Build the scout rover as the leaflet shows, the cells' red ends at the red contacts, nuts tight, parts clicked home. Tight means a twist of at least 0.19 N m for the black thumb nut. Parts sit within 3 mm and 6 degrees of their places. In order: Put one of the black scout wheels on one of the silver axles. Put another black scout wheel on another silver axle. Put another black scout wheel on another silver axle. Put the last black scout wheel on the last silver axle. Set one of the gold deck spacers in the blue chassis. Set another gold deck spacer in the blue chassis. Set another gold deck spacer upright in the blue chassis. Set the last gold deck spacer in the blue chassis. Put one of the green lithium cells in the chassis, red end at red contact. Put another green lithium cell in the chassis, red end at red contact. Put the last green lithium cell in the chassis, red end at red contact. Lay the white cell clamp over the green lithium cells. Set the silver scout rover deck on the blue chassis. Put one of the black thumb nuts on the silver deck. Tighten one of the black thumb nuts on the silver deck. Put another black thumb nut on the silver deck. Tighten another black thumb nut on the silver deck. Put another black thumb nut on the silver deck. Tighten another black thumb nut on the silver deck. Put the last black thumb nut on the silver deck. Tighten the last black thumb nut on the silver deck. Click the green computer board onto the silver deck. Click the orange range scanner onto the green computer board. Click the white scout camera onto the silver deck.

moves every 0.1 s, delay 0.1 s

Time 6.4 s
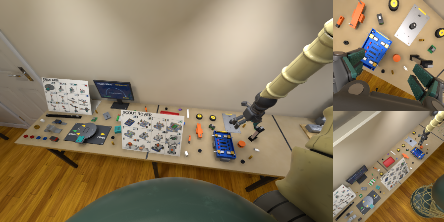C547 R617668376500599511599498517112e609497331

R488492519507499502500e511499491
R490493515506500502500e509499493
R493494510504500502500
R496497505502500501500
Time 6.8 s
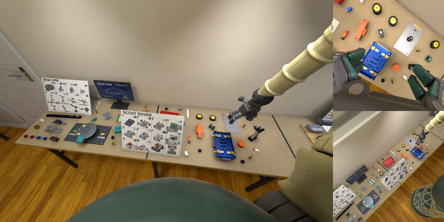C547 R612665383497598520598500517112e613497327

hold
hold
R499499500
hold
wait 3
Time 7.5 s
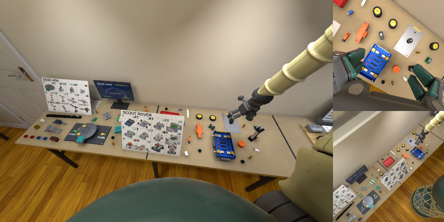C547 R612664384496598521598500517112e614496327

R499499499
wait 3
R499500500
R497500501501499501500
R493501504502499501500
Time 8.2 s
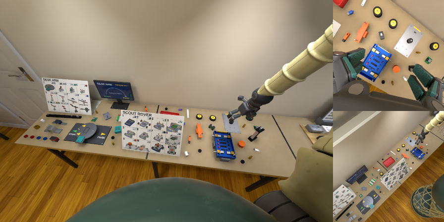C547 R612664384496598521598500518112e614496327

R490502508503499502500
R485503512503498503500
R482503514504498504500
R479503517506498504500
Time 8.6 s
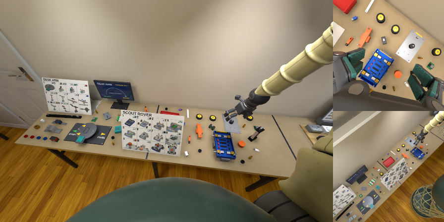C547 R606665389492596525598503520112e616498327

R477503520507498505500
R474502523508497505500
R473502525509498505500e511515504
R474501526509499504500e513517504
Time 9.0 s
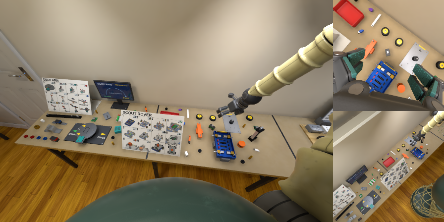C547 R596667398484593534597507524112e619503330

R474500528510499503500e515519503
R474499530511500503500e517522503
R478498528510501502500e518522502
R481497526509501501500e519522501
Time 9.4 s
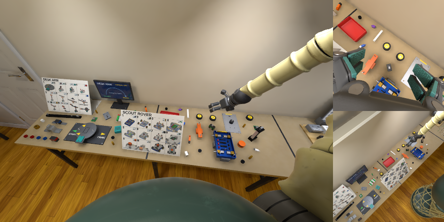C547 R585667410480586547596508526112e623510332

R484497524508502500500e519523500
R487497521506503499500e519523499
R490497519505503498500e519523498
R493498516503503498500e518523498
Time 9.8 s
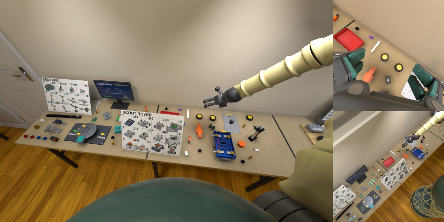C547 R579666420483582555597504523112e629519333

R495498513501503498500e518522497
R496499510500503497500e517521497
R497500507498503497500e515521497
R497500503497502498500e514519496
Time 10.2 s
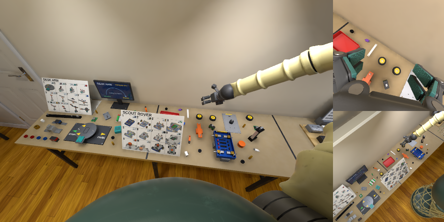C547 R577666426489582557598500518112e636528333

R498499501496502498500e513517496
R498500499495501498500e512516496
R497500498495500499500e510515497
R498500497495500499500e510514496
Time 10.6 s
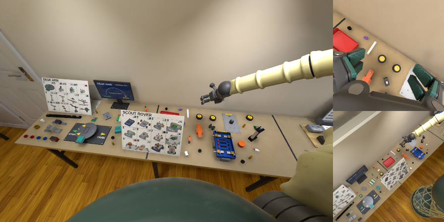C547 R576666426493586551599498516112e641535331

R498499496495500500500e508510496
R497500496495499500500e506508497
R497499497496499500500e504508499
R498500497496499500500e504505498
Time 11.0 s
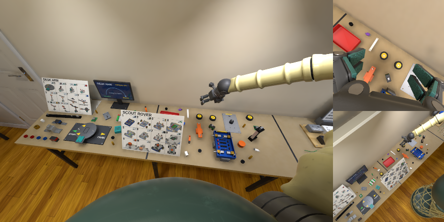C547 R575666425493589544599499517112e644540330

R498499498e503503498
hold
hold
hold
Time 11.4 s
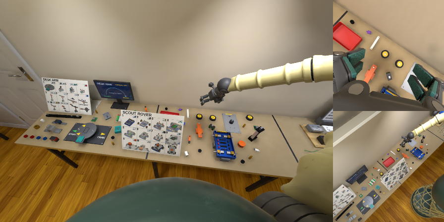C547 R575666424493591542598500518112e646542329

R501499501500501500500
R504502502501504500500
R509513504503513498500
R513525506505522496468
R515531508507529495500e487523522
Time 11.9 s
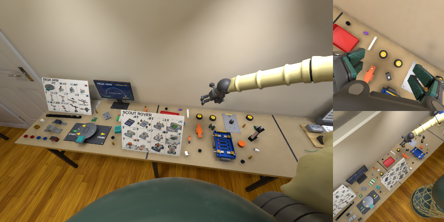C547 R577668425497590544600499509112e645543331

R516531509508532494500e483527526
R516530508508534494500e476525530
R516528507509535494500e472524531
R515527506509534494500e470525530
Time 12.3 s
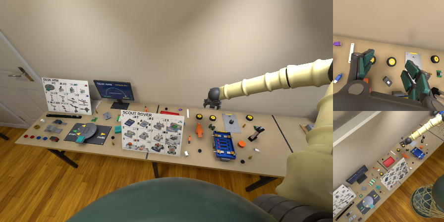C547 R585682429526584547592493462080e637554342

R515527506508534494500e467527530
R516529505508535494500
R515530504508534493500
R515532504508533493500
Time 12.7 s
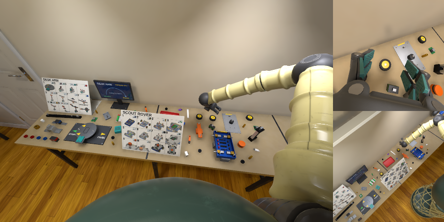C547 R592694432555576535560493421080e624565354

R514532505507530495500
R511529504505521496500
R507522502503511498500
R503512500
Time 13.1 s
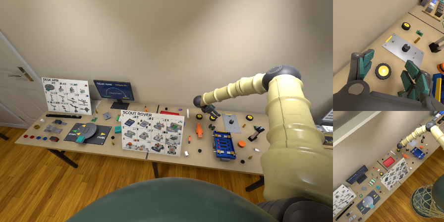C547 R599708434572568515521499402080e610580362

hold
hold
hold
hold
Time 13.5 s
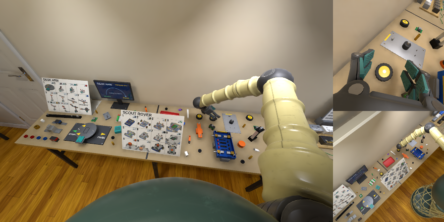C547 R599711434572568513518500402080e609583363

R499507500500500499496
R498515500
R497519500e495517501
R498519500501500500500e495516501
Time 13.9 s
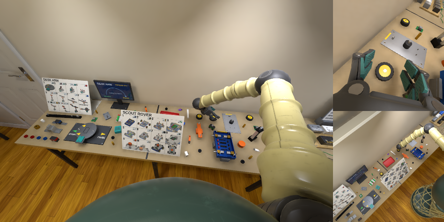C547 R599714434573567513518499402076e607585364

R499514500
R499508501
R499503500
hold
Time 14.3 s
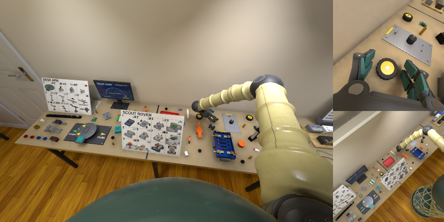C547 R599720434573567513518500402076e604591365

hold
R500500500500500500460
R500500500500500500460
R499500499500500500460
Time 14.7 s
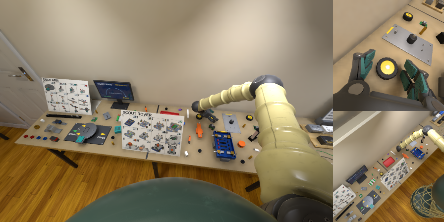C547 R599721434573567514518500402076e604591365

R499500499500500500460
R500499500500500500490
R500499500500500500490
R500500500500500500490
R499500499
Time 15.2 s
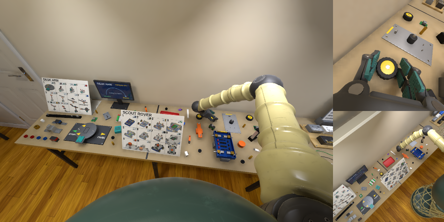C547 R599721434573567513518500402054e604591365

hold
hold
R500499500
R500495500
R500490499
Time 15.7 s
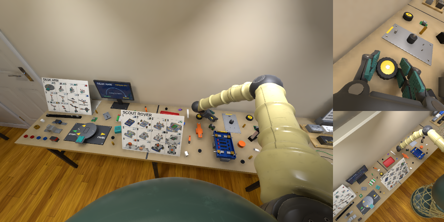C547 R599721434573567514518500402054e604591365

R500483499
R500480500
R499486500
hold
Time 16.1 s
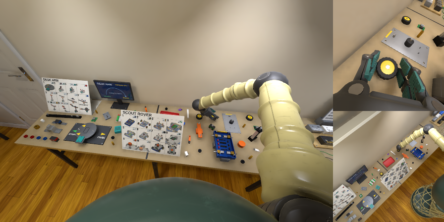C547 R599715434573567514518500402054e607586364

hold
R500500500
R500497499
R498488495497497500500
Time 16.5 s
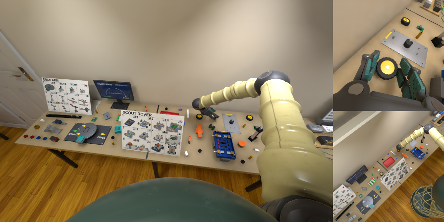C547 R599714434573567513518500402054e607585364

R495476490492492500500
R492464483484485499500
R490456476478479499500e520462489
R487461469474475499500e519464488
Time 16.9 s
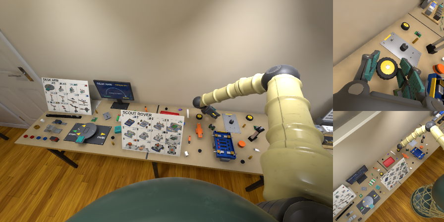C547 R597704430571568515531488406054e611576362

R486471463472474499500e515470489
R484482461472475499500
R483489460472475499500
R483494460472474498500
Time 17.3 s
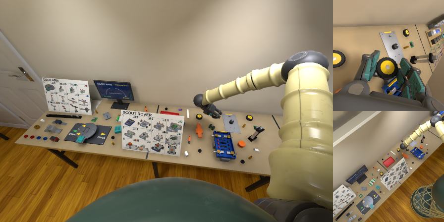C547 R591691415566573514562456436054e619562357

R483497461473474499500
R484499462472474499500e499491499
R485501462472473499500
R484502462472473499500
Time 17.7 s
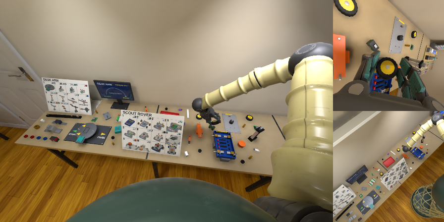C547 R584690398563577509577438487054e619556356

R483502463472474499500
R482505462472474499500
R483508462473474499500e486502508
R485513461473474499500
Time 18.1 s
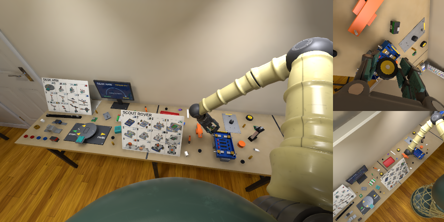C547 R577691382562578503570443543054e614553358

R486518461472474499500
R486527465472474499500
R486535469473474500500
R489541474475476500500e472534516
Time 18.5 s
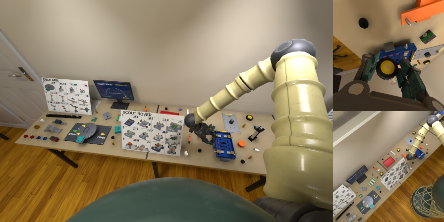C547 R571699366564577496542469585054e604557364

R493542478479479500500e475538513
R501531484486487500500
R506516490494494501500
R505505495498498501500
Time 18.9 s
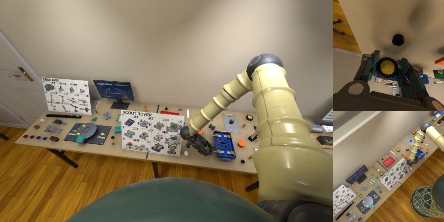C547 R568716356567574491514499599054e594571369

hold
hold
hold
R500500500
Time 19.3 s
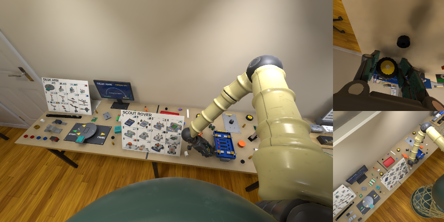C547 R570717355566574491512501599054e594572369

R502500500
R504500501
R504500501
R504500500
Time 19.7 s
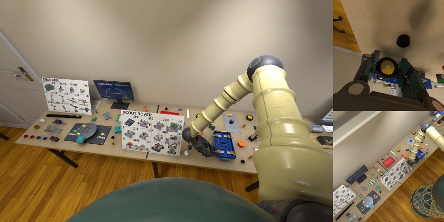C547 R571717355566574491512501599054e595572369

R504500500
R505500499
R505500499
R507500499501500499500
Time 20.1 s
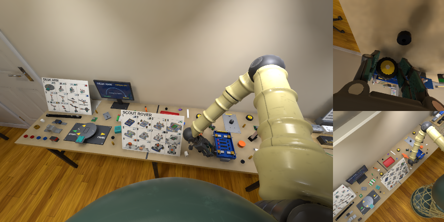C547 R572717355566575491513501599054e596572369

R509501499
R500500500500500500500
hold
hold
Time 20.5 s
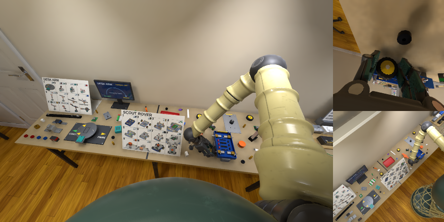C547 R573717355566575491513500599054e597571368

R500500500500499499500
hold
hold
R500500499
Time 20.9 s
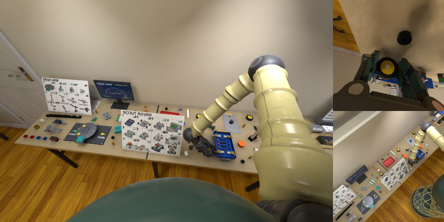C547 R572717355566574492512500599054e596571369

R499500498500499499500
R498500497500498499500
hold
R500500499
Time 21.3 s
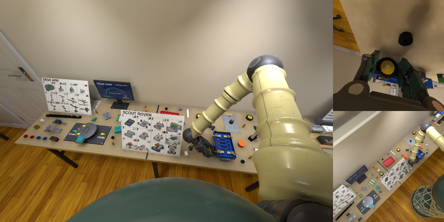C547 R572717354567574493511500599054e595572369

R503500499
R505500499
R506499500
R506500500
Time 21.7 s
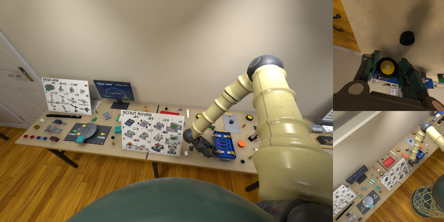C547 R573717354567574493511500599054e595572369

R505500500
R505500499
R506500499
R505500500
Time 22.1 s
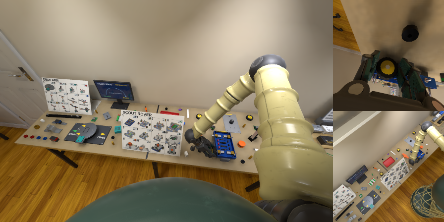C547 R575717354567574493511500599054e597571368

R504500500
R500500500500500500500
hold
hold
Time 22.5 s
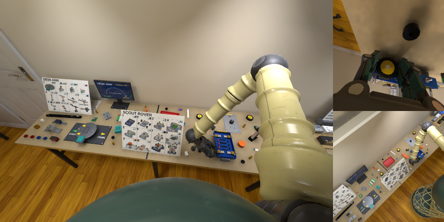C547 R576717354566574493511500599054e598571368

hold
hold
hold
R499500501500500499515
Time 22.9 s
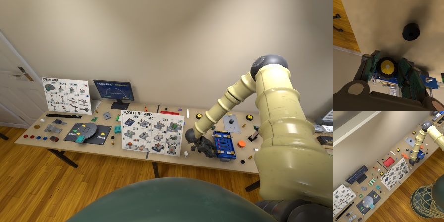C547 R576717354567574493511500599054e598571368

R499500501500500499512
hold
hold
hold
hold
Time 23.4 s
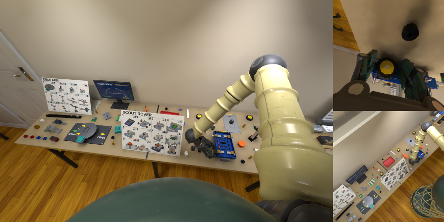C547 R576717354567574493511500599067e597571368

R487495502
R477487505501501500500
R476472513508508500500
R484459521516517501514e511469493
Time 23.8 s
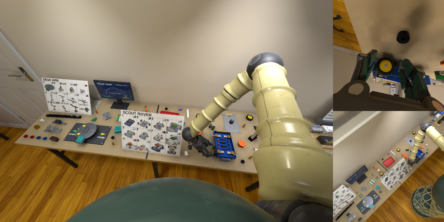C547 R569713356567574493513498599067e594569369

R497455525522523501500e527466486
R510460528526527501500
R521473530527529501500
R527485532527529501500
